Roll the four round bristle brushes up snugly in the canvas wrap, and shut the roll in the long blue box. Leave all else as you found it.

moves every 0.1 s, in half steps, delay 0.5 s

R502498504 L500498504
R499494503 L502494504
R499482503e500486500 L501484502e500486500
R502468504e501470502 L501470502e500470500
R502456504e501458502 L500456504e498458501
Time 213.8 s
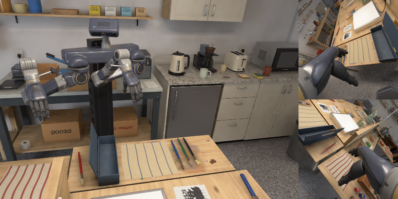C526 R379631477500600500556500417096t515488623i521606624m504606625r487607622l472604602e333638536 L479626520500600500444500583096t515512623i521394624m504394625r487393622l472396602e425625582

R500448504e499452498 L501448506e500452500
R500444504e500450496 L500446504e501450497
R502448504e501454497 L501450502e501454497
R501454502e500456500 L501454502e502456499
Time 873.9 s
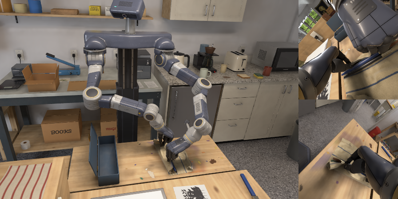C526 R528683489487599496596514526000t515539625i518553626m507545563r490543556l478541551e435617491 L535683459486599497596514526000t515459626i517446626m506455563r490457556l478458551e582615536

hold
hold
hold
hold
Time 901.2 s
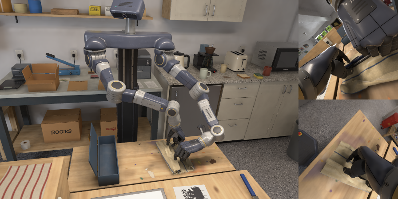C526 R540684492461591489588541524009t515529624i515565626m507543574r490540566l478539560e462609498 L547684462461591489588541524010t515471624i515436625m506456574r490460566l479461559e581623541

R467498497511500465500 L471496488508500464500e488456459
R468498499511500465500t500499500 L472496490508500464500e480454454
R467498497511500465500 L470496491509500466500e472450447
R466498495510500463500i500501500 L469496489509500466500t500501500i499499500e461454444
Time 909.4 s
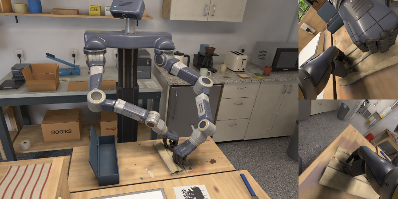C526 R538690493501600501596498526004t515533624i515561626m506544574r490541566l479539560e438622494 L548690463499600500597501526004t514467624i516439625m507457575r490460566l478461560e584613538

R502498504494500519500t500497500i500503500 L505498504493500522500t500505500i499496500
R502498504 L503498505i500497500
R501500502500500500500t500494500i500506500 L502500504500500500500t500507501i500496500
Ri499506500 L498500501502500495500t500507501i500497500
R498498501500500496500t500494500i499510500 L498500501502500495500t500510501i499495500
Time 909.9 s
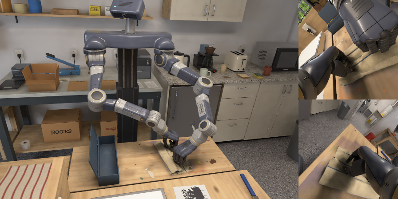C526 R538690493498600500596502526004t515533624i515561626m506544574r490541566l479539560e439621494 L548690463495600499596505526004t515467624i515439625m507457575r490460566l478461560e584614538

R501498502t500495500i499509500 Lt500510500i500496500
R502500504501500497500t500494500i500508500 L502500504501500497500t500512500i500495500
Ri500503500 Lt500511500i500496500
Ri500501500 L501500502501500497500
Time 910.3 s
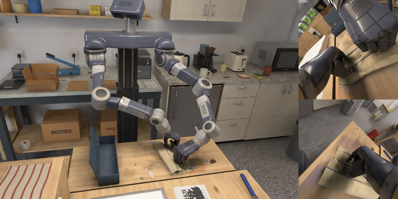C526 R539690493492600498596508526009t515529624i516563625m506544574r490541566l479539560e444618494 L549690463488599497596512526008t515469624i515435625m507457575r490460566l478461560e584617540

hold
Lt500504501
L499500503t500495500i500505499m500500499r500500499l501500499
Ri500499500 Lt501488499i501510498m500500497r500500497l501500497
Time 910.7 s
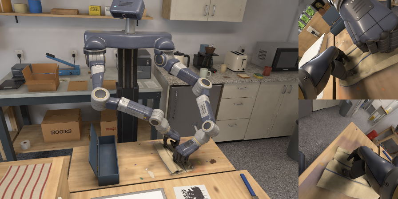C526 R539690493494600498596506526020t515523624i515573625m506544574r490541566l479539560e443619494 L549690463491600498596510526021t515479624i515430625m507457575r490460566l478461560e584616540

Ri500499501 Lt501482496i502516496
R498498501 Lt501486497i502511497m500500497r500500497
Lt499507501i499490502m500500502r500500502l500500502
Lr500500502l500500502
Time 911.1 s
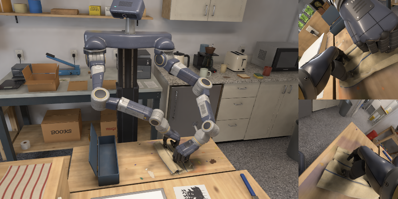C526 R539690493495600498596506526021t515522624i515573625m506544574r490541566l479539560e443619494 L549690463491600498596509526023t515481624i515429625m507457575r490460566l478461560e584616539

Lt499512503
Lr500499501l500500501
Ri500500499 Lt500504501
Lt500504501
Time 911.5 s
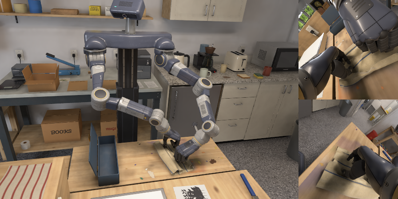C526 R539690493495600499596506526021t515522624i515572626m506544574r490541566l479539560e443619494 L549690463492600498596509526000t516465621i517444622m507457571r490460563l479461557e584616540

hold
R499500503 Lt500505500
R499500503499500503500t500497500i500503500 Lt500505500
R501500502
R502500504t500496500i500505500 Lt500504501
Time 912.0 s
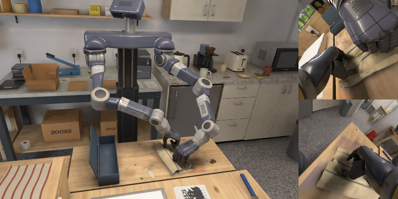C526 R539690493495600499596506526021t515522624i515572626m506544574r490541566l479539560e443619494 L549690463491600498596509526018t515476624i515429625m507457574r490460566l479461559e584616540

R503500505t500497500i499507501
R504500503499500498500t500497500i499508501 Li499499500
R504500503t500496500i499510501
R504502503t500497500
R504502503502500499500t500495500i500511500 Li500499501
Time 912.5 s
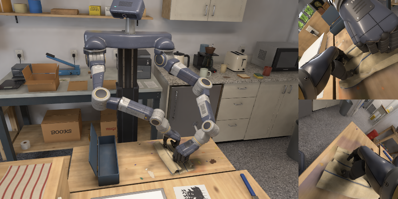C526 R540690493493600498596507526023t515519624i516572625m506544574r490541566l479539560e444618494 L549690463492600498596509526020t515478624i515429625m507457574r490460566l479461559e584616540

R504502503
R502502504i500509499
Li500499500
Ri500504499
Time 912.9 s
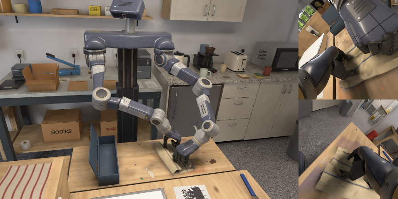C526 R541690494494600498596506526030t515516624i515578626m506544574r490541566l479539560e445619494 L549690463492600498596509526021t515478624i515429625m507457574r490460566l479461559e584615539

Ri500502500
Ri500501500
R499500503t500501500i500499501 Lt499503500
R502494504t501506500i501493501m500500499r500500499l500500499 Li500500499
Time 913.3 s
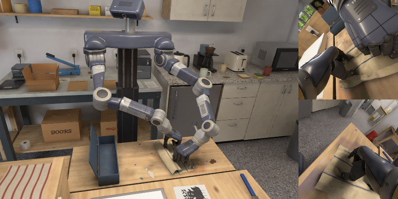C526 R542690494495600499596505526037t515512624i515585625m506544574r490541566l479539560e445619495 L549690463492600498596509526021t515478624i515428626m507457574r490460566l479461559e584615539

R507484505t501512499i501487500m500500497r500500497l500500497
R517476507500500496500t501520497i502479497
R520474508501500493500t501522495i502477495m500500497r500500497l501501497
R517478507502500487500t499493501i499505501m500500502r500500502l500500502e499498498
R514482504505500484500t499488502i498510502r500500502l500500502
R511486503504500482500t499486503m500500502 Li500501501
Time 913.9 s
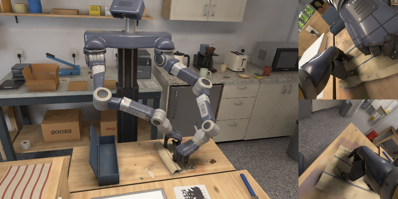C526 R542690494494600499596506526036t515513624i515584626m506544574r490541566l479539560e446619495 L549690463492600498596509526021t515478624i515428626m507457574r490460566l479461559e584615540

R510488506504500482500t500498501i499500500m500500501r500500501l500500501
R512488505506500481500 Lt500502501
R512486505506500481500t500505500
R512488505504500482500i500498500
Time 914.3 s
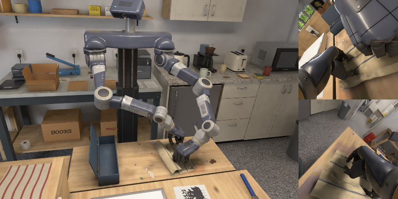C526 R546685495500600500596500526005t516533621i517563623m506544571r490540563l479540557e447618495 L549690463492600498596509526021t515478624i515428625m507457574r490460566l479461559e584616540

R510488506504500482500t501514497i502488498m500500499r500500498l501500499
R505492504502500487500t500502500i500498500m500500501r499500500l501500500
Rt501511498i502489498m500500499r500500499l500500499
R498498501t499494501i499503501m500500501r500500501l500500501
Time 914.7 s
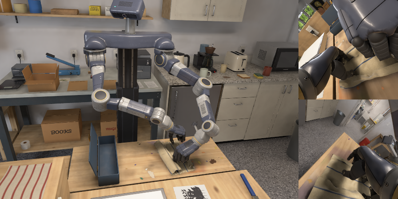C526 R550682496513599504596486526023t515520624i515573625m506543574r490540566l478539559e443622496 L549690463492600498596509526021t515478624i515429626m507457574r490460566l479461559e584616540

hold
R500500500 Lt499502500
R508516503500500504500t500497501
R516534505498500510500t501500500i500499500
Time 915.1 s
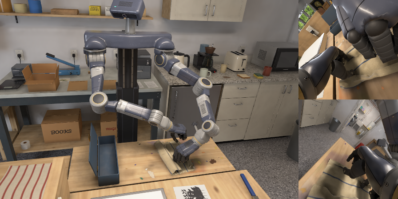C526 R553680497525597506593474526010t516530623i516566624m507543573r490540565l479539559e441626498 L549690463492600498596509526020t515478625i515429626m507457574r490460566l479461559e584615540

R517540507497500511500i500499500
R514536504497500508500t500503500i500498500
R509522504498500505500t500504500i500497500
R507506505t500501500i500498500
